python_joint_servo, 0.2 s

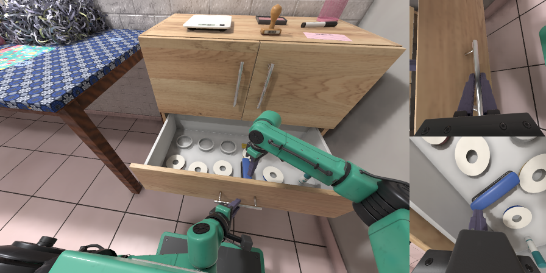R joints 63 38 -74 101 79 -99 15, 437 -128 101, -19 0 -98, 70 -70 -14, 0. L joints 0 29 -78 123 -33 -60 168, 318 -79 71, 63 -45 -63, -71 0 -71, 12. Torso joints 304. Camera 130 11 627, 67 10 -74, 15 -99 0
right.servo_j([1.108, 0.666, -1.287, 1.767, 1.383, -1.722, 0.264])
right.gripper.move(0.000)
left.servo_j([-0.005, 0.499, -1.354, 2.140, -0.580, -1.039, 2.927])
left.gripper.move(0.012)
torso.move(0.304)

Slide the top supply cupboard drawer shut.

right.servo_j([1.122, 0.665, -1.276, 1.768, 1.397, -1.740, 0.266])
right.gripper.move(0.001)
left.servo_j([-0.004, 0.498, -1.354, 2.137, -0.578, -1.039, 2.927])
left.gripper.move(0.001)
